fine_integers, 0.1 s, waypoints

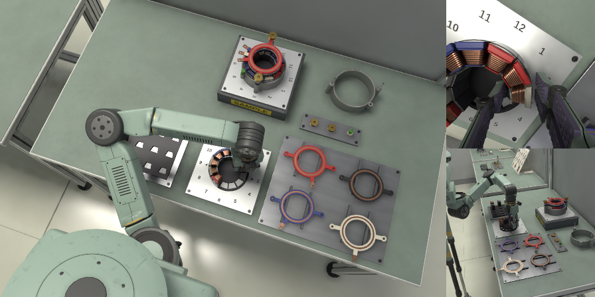R 569 -139 55, 0 0 -100, 50 -87 0, 42. Base. Camera 243 -183 1193, 30 10 -95, 32 -95 0
56862,-13917,5530,30345,8111,52,4217,0,0,0

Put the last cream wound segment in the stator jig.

56875,-13806,7719,30341,8108,58,4220,-35,3,0
